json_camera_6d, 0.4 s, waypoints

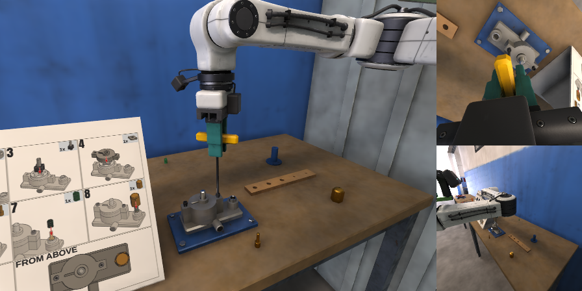R -1 6 453, 2 93 37, -30 35 -89, 20. Base. Camera 364, -2 -93 -37
{"arm": {"position": [-0.001, 0.006, 0.453], "rotation": [0.955, 0.092, -0.281, -0.295, 0.354, -0.887], "gripper": 0.020}, "base": [0.000, 0.000, 0.000]}

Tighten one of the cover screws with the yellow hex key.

{"arm": {"position": [-0.001, 0.010, 0.454], "rotation": [0.926, 0.124, -0.357, -0.378, 0.343, -0.860], "gripper": 0.000}, "base": [0.000, 0.000, 0.000]}
